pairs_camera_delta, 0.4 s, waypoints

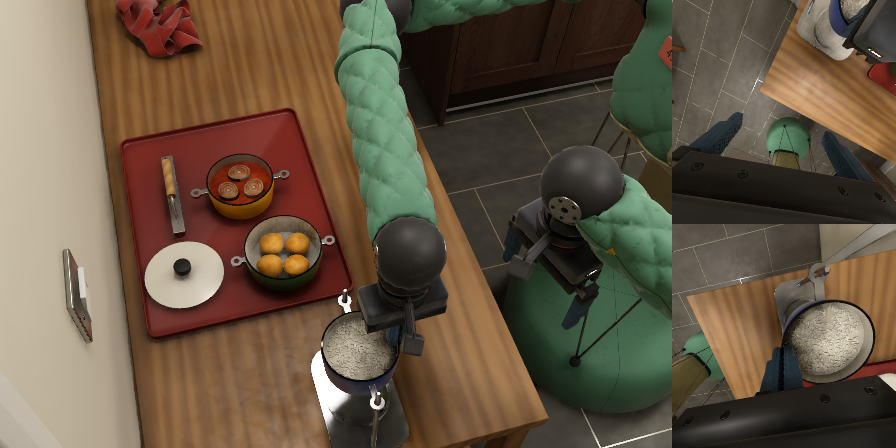R 86 158 1093, -1 59 81, -96 23 -18, 3. L 269 81 1012, 0 59 81, -52 -69 51, 110. Camera 1153, 0 -59 -81

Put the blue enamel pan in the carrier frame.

R: position x=+1 y=+7 z=+8 rotation rx=-0.1 ry=-0.2 rz=+0.1 grip=-3 | L: position x=+0 y=+0 z=+0
